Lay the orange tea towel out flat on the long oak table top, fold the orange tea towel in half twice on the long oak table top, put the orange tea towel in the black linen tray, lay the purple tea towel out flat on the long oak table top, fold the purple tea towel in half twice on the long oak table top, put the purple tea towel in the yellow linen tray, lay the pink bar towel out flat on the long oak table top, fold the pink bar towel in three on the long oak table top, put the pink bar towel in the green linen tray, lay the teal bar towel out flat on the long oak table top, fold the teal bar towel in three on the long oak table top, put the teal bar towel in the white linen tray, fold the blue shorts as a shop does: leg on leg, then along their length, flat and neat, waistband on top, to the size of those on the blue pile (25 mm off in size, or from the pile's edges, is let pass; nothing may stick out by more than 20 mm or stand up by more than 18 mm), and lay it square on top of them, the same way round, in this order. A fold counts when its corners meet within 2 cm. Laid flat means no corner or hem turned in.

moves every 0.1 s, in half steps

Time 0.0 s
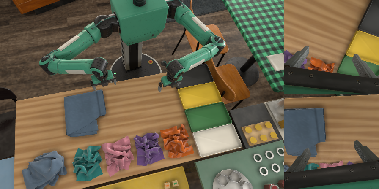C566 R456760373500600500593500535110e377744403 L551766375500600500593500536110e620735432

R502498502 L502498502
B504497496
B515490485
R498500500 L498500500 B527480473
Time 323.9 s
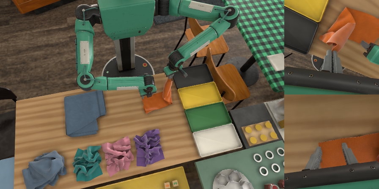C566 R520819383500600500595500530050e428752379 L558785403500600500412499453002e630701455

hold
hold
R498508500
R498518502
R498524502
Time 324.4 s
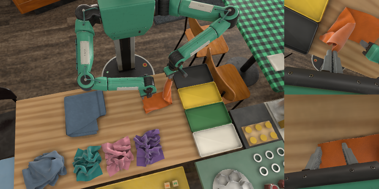C566 R521822383500600500595500530050e428753379 L558785403500600500412499453002e630701455

R500522502
R500512502
R498502502498500500500
R498502502
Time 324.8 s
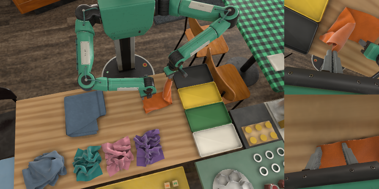C566 R521824383500600499595500530050e429754380 L558785403500600500412499453002e630701455

hold
R498500502500500500497
hold
R498502502500500500497
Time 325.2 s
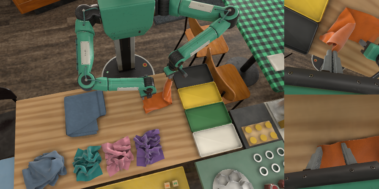C566 R521824383500600499595500530044e429754380 L558785403500600500412499453002e630701455

hold
R496500502500500500497
hold
R498502502500500500497
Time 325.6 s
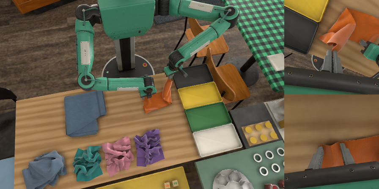C566 R521824383500600499595500530039e429754380 L558785403500600500412499453002e630701455

hold
R498500502500500500497
hold
R496500500500500502497
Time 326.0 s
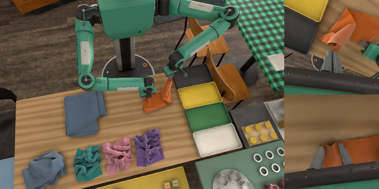C566 R521824383500600499595500530033e429754380 L558785403500600500412499453002e630701455

hold
R498502502500500500497
hold
R498500502500500500497
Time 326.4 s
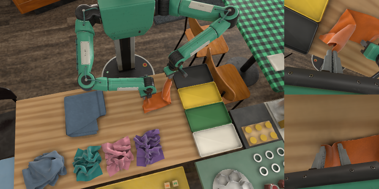C566 R521824383500600499595500530027e429754380 L558785403500600500412499453002e630701455

hold
R498502502500500500497
hold
R496500502500500500497
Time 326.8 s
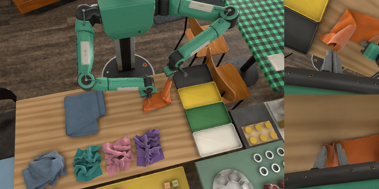C566 R521824383500600499595500530022e429754380 L558785403500600500412499453002e630701455

hold
R496502500500500500497
hold
R498500502500500500497
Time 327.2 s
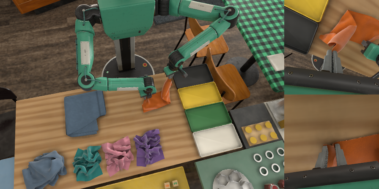C566 R521824383500600499595500530016e429754380 L558785403500600500412499453002e630701455

L498498500
R498500502500500502497
hold
R498502502500500500497
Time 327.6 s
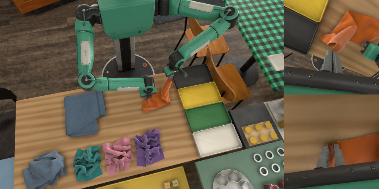C566 R521824383500600499595500530011e429754380 L558785403500600500412499453002e630701455

hold
R496500502500500500497 L498498502
hold
R498502500500500500497
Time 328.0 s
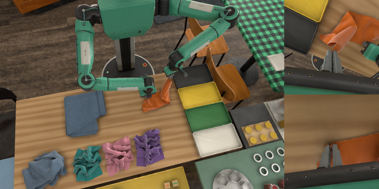C566 R521824383500600499595500530004e429754380 L558785403500600500412499453002e630701455

hold
hold
hold
hold
R498502502500500500504
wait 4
R496488502
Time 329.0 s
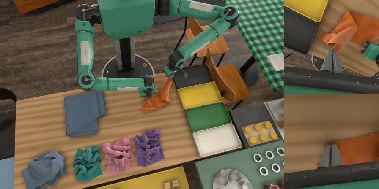C566 R521824383500600499595500530004e429754380 L558785403500600500412499453002e630701455

R494476503
R494470503
R491468505
R491468505
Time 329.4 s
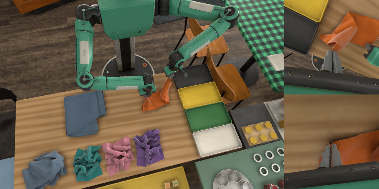C566 R520818384500600499595500530004e428751379 L558785403500600500412499453002e630701455

R494470503
R496482504
hold
R498498502
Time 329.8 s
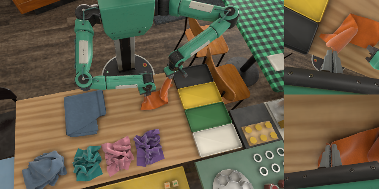C566 R519815384500600499595500530004e427750378 L558785403500600500412499453002e630701455

hold
hold
hold
R496498502
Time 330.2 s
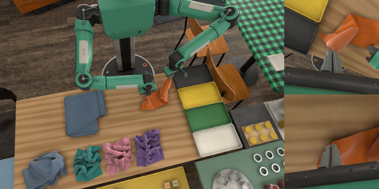C566 R519815384500600499595500530004e427750378 L558785403500600500412499453002e630701455

hold
hold
hold
hold
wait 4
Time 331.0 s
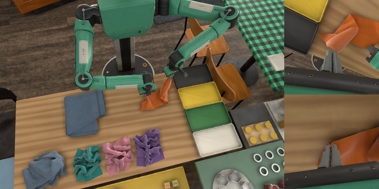C566 R519815384500600499595500530004e426749378 L558785403500600500412499453002e630701455

R498516500
R498534498
R498542500
R498538500
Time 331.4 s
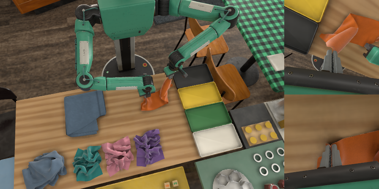C566 R519822384500600500595500530004e427752379 L558785403500600500412499453002e630701455

R498522502
hold
hold
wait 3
R498502502500500500515
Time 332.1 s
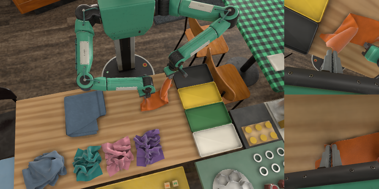C566 R519824384500600499595500530004e427754380 L558785403500600500412499453002e630701455

R498502502500500500507
hold
hold
hold
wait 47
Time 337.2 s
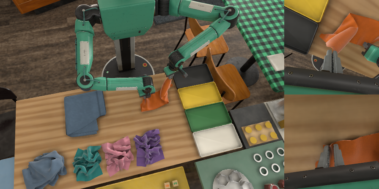C566 R519824384500600499595500530011e427754380 L558785403500600500412499453002e630701455

R493498511
R490498519
hold
R497498506
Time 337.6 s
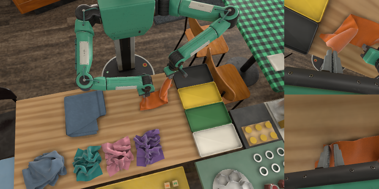C566 R518824386500600499595500530011e426754380 L558785403500600500412499453002e630701455

hold
hold
R498498502502500500496
hold
R498498502500500500497
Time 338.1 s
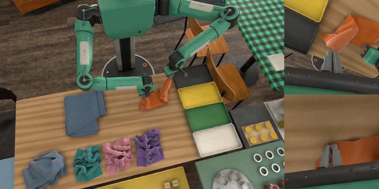C566 R518824386500600500595500530005e426754380 L558785403500600500412499453002e630701455

hold
hold
hold
hold
R498500502500500500504
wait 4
R496482504
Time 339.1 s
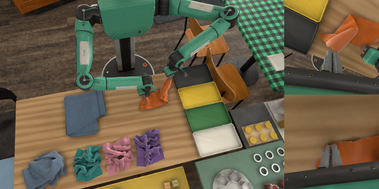C566 R518824386500600500595500530004e426754380 L558785403500600500412499453002e630701455

R491466505
R489458505
R489460505
R487458505
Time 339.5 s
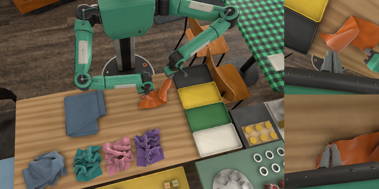C566 R516816387500600500595500530004e424750379 L558785403500600500412499453002e630701455

R487462505
R492476503
hold
hold
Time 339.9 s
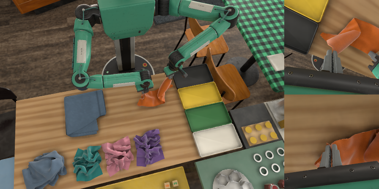C566 R515811388500600500595500530004e423748378 L558785403500600500412499453002e630701455

hold
R498498502
hold
hold
hold
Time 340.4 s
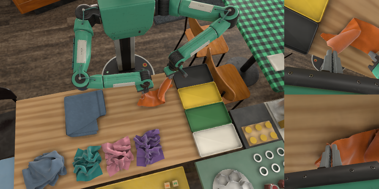C566 R515811388500600500595500530004e423748378 L558785403500600500412499453002e630701455

hold
R498514500
R498530500
R498538502
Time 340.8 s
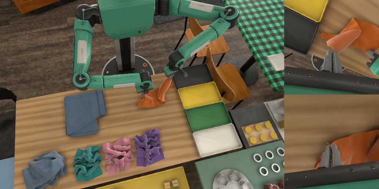C566 R515816387500600500595500530004e423749378 L558785403500600500412499453002e630701455

R500536502
R498536502
R498532502
R498520504
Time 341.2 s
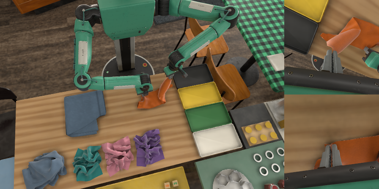C566 R515823387500600500595500530004e423753379 L558785403500600500412499453002e630701455

hold
hold
hold
hold
R498500502500500500530
